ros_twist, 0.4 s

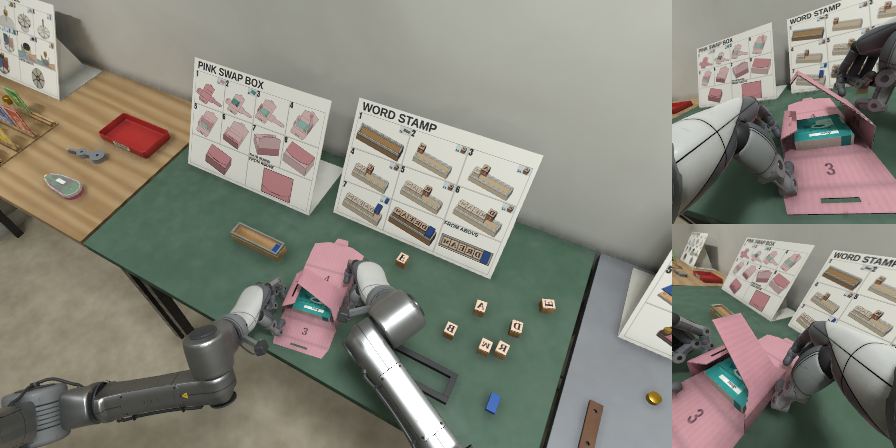R 662 -68 47, 2 44 -90, 93 32 18, 14, tips 16 30 122, 18 73 124, 7 47 80, -11 43 71. L 589 54 14, 37 -32 -87, -91 -32 -27, 26, tips 15 -22 122, 17 -80 123, 7 -47 80, -11 -43 72. Base. Camera 220 -265 918, 55 26 -79, 36 -93 -6

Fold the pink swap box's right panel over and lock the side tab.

right_twist: {linear: {x: -0.014, y: 0.056, z: 0.043}, angular: {x: -0.05, y: -0.08, z: 0.07}}
right_gripper: {position: 0.015}
right_thumb: {thumb_x: 0.001, thumb_y: -0.002, thumb_z: 0.002}
right_index: {index_x: 0.000, index_y: 0.000, index_z: 0.000}
right_middle: {middle_x: 0.000, middle_y: 0.000, middle_z: 0.000}
right_ring: {ring_x: 0.000, ring_y: 0.000, ring_z: 0.000}
left_twist: {linear: {x: -0.001, y: -0.001, z: -0.001}, angular: {x: 0.00, y: 0.00, z: 0.00}}
left_gripper: {position: 0.031}
left_thumb: {thumb_x: 0.000, thumb_y: 0.000, thumb_z: 0.000}
left_index: {index_x: 0.000, index_y: 0.000, index_z: 0.000}
left_middle: {middle_x: 0.000, middle_y: 0.000, middle_z: 0.000}
left_ring: {ring_x: 0.000, ring_y: 0.000, ring_z: 0.000}
cmd_vel: {linear: {x: 0.000, y: 0.000}, angular: {z: 0.000}}
